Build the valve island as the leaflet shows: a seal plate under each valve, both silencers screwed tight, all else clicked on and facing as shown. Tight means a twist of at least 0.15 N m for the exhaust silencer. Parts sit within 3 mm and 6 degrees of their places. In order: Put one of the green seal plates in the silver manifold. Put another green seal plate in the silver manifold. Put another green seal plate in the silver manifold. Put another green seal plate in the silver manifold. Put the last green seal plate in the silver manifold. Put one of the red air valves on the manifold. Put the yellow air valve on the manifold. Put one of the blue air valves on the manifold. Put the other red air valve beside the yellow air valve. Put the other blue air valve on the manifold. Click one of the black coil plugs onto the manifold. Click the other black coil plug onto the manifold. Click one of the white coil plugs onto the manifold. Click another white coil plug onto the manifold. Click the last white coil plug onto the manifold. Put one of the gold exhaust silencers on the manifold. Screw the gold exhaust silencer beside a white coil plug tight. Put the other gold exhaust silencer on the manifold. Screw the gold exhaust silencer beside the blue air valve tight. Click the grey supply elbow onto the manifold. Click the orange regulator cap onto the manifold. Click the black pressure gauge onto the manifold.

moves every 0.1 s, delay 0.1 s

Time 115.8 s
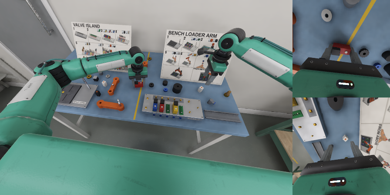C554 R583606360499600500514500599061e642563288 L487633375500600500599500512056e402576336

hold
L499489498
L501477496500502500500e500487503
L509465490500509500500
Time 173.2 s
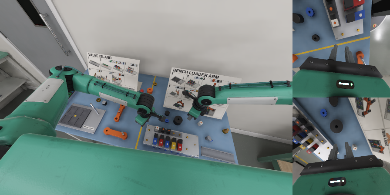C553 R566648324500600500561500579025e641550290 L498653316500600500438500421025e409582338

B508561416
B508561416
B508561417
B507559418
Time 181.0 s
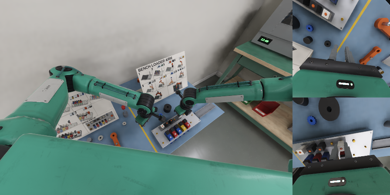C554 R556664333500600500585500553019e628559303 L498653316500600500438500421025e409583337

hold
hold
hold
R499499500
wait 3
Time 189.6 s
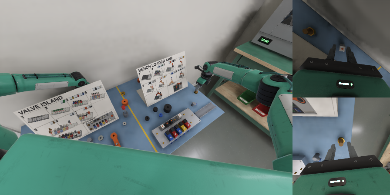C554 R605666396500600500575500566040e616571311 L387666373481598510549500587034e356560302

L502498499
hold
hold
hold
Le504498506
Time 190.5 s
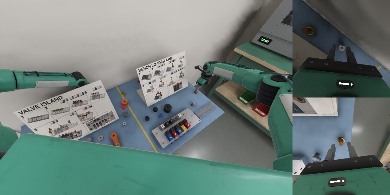C554 R605666396500600500575500566040e616571311 L387666373481598510549500587034e358554305

Le513481515
Le513482514
R501499498 Le512488513
hold
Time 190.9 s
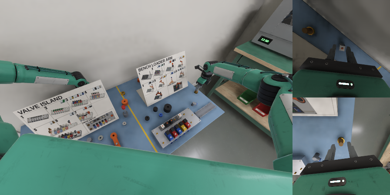C554 R605665395500600500575500566040e616571311 L387666374481598511550500587034e363546310

hold
hold
hold
L502504501500503500500e502507503
L503510503500505500500e502516504
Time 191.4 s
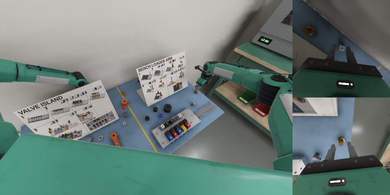C554 R606666395500600500575500566040e616571311 L387666374481598511550500587034e363547311

L502515502500504500500e502519504
L501515500e500519501
L500511499e499515501
L500506498e500511500
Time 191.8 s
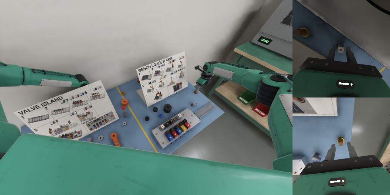C554 R606666395500600500575500566040e616571311 L388672375482598511554500584034e363553311

L500501499e501505500
hold
hold
L501499499500500500475
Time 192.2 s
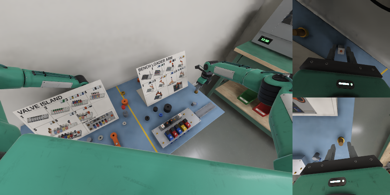C554 R606665395500600500575500566040e617571311 L388673375482598511554500584034e362555310

L501499499
Re495503502 Le500505500
hold
hold
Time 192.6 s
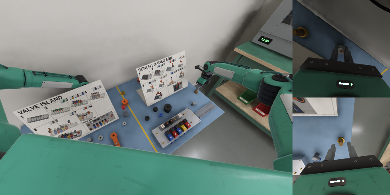C554 R605666395500600500575500566040e616571311 L388674375482598511554500584019e362557309

hold
hold
L502490499e497502496
L503480499499501501500e494503493
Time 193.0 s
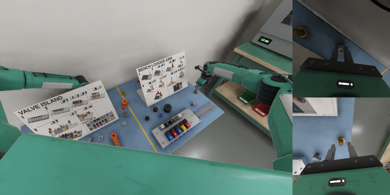C554 R606666395500600500575500566040e616571311 L388674375482598511554500584019e362557310

L504474500498501503500e495503493
L509473502496502504500e498505497
L514475503494503506500e508503510
L519479504491504508500e518501522
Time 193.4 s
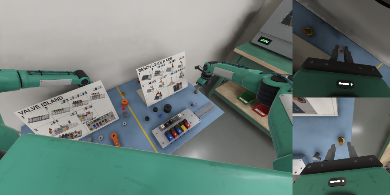C554 R606665395500600500575500566040e617571311 L391662376477597506556508582019e360558307

L526482507488505510500
L530487508486506512500
L538490507484508512500
L546492505483510511500
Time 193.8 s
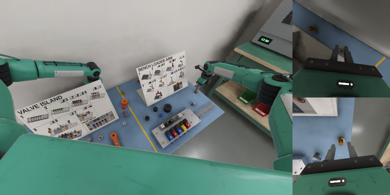C554 R606665395500600500575500566040e617571310 L404656379462592490560533573019e374557322

L555491498485512507500e553503537
L560489491488513503500e546499528
L560489484492513498500
L558492479495512494500
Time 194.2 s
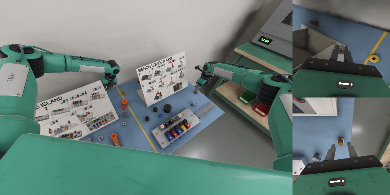C554 R605667395500600500575500566040e616572310 L428654376454587482570548553019e392558334

L557493476497512492500e520501510
L557493475498513491500e519498509
L557491472500513490500e516497507
L557489470501513488500
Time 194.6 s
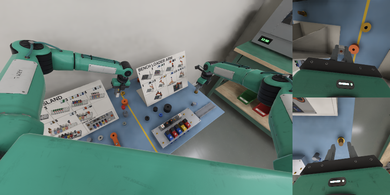C554 R605666395500600500575500566040e616571310 L453650366462592488584540537019e399556337

L558490469502513488500
L559491470503514488500e518503507
L559492471504515488500e522500508
L560492472504515488500e527501509
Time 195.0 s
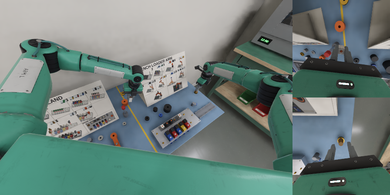C554 R605666395500600500575500566040e616571310 L478646354477597499595523519019e406556340

Re495503503 L559492471504517488500e530502510
L559492471505518489500
L560492472505520490500
L560496472505523491500e540505507
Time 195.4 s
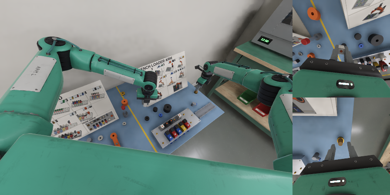C554 R605666395500600500575500566040e616571311 L504643342493599509600507493019e420557344

L562498476505527491500e545504505
L562502478504531493500e546507503
L561509482503537495500e548511500
L559517486503542496500e546512498
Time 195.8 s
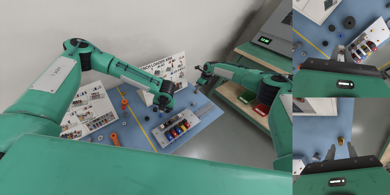C554 R605666395500600500575500566040e616571311 L527644333507599514590500456019e435558345

L549528491503539497500
L536536495503531498500
L519534498502519499500
L506528498501509499500
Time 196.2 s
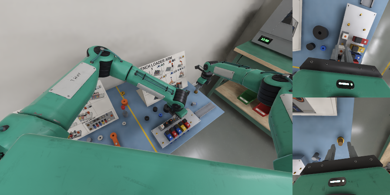C554 R605665395500600500575500566040e616571311 L547658330517598511555500417019e454567343

L500518499501503499500
L499511499
hold
hold
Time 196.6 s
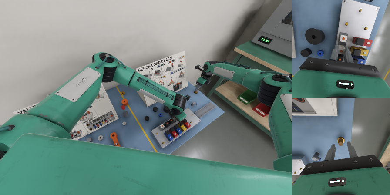C554 R605665395500600500575500566040e616571311 L548663330518598511553500415019e455571342

hold
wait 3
L498500499
hold
L498499499
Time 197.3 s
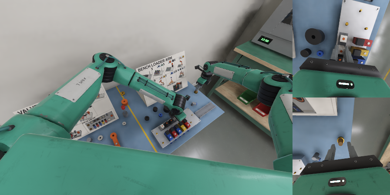C554 R605665395500600500575500566040e616571311 L548663330518598511553500415019e455572342

hold
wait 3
L499500499
hold
hold
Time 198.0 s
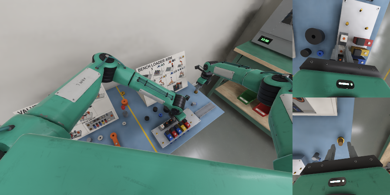C554 R605665395500600500575500566040e616571311 L547664330518598511553500415019e455572342

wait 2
L500498498
L501498497e503496500
Le503496500
L499500499
L498503499
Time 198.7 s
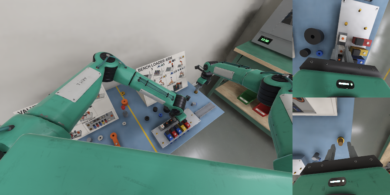C554 R605666395500600500575500566040e616571311 L548664329518598511553500415019e456571342

L499505500
L499505499
L499505499
L498506499
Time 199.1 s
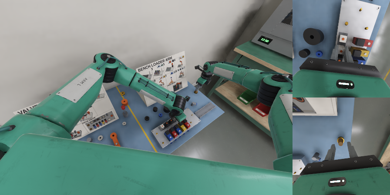C554 R605666395500600500575500566040e616571311 L548665329518598512553500415019e456572342

L498508499
L498509499
L499509499
L499499499
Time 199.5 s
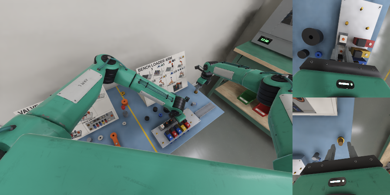C554 R605666396500600500575500566040e616571311 L548667330518598512553500415019e456573342

hold
hold
hold
hold
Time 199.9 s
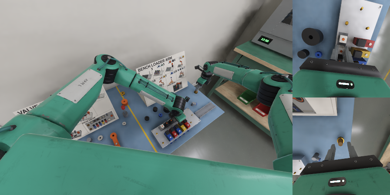C554 R605666395500600500575500566040e616571311 L548666329518598511553500415019e456573342

hold
hold
L499498499
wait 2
R497508499 L499498499500500500514
R496518499 L499498499500500500506
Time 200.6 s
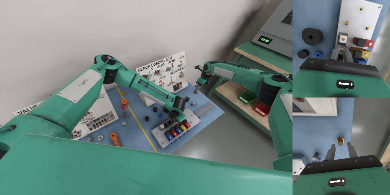C554 R605666395500600500575500566040e616571311 L548666329518598511553500415019e456573342

R496523499
R498522499
R500516499 L499499499
R500509498500500500477 L499497499
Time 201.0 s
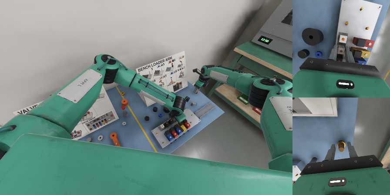C554 R604676395500600500575500566040e611579312 L548666329518598511553500415025e456573342

R499503498 L499491499
L498486499
R499500498 L499484499
L499484499
